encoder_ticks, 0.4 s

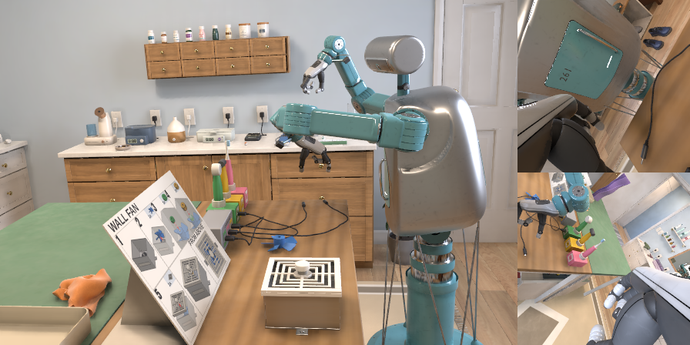R joints 94 60 -23 101 93 -112 -9, 460 -360 372, 12 -12 -99, 71 71 0, 16, tips 17 25 107, 17 69 108, 6 44 74. L joints 112 12 -102 86 142 -78 -120, 400 -35 140, 1 -34 -94, 100 4 0, 56, tips 15 4 125, 15 -90 124, 6 -43 74. Torso joints 221. Base. Camera 115 1694 580, 27 -93 -25, -96 -26 -5
3121,2729,1783,3192,3102,773,1941,16,17,25,107,17,69,108,6,44,74,3320,2182,893,3023,3668,1160,680,56,15,4,125,15,-90,124,6,-43,74,221,0,0,2048

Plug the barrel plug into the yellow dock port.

3123,2728,1783,3191,3102,772,1941,16,17,25,107,17,69,108,6,44,74,3210,2134,887,2882,3591,1134,600,31,15,-14,110,16,-73,107,6,-43,74,220,0,0,2048
